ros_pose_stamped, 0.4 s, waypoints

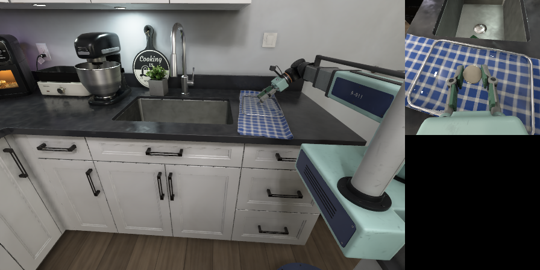R 652 230 991, -11 76 -64, 99 14 0, 36. Base. Camera -346 486 1314, 87 5 -50, 7 -100 1
pose: {position: {x: 0.6517, y: 0.2304, z: 0.9912}, orientation: {x: -0.594, y: -0.684, z: -0.276, w: 0.321}}
gripper: {position: 0.0361}
base: {forward: 0.0000, left: 0.0000, turn_left: 0.000}

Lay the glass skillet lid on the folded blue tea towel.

pose: {position: {x: 0.6518, y: 0.2287, z: 0.9663}, orientation: {x: -0.592, y: -0.687, z: -0.273, w: 0.321}}
gripper: {position: 0.0263}
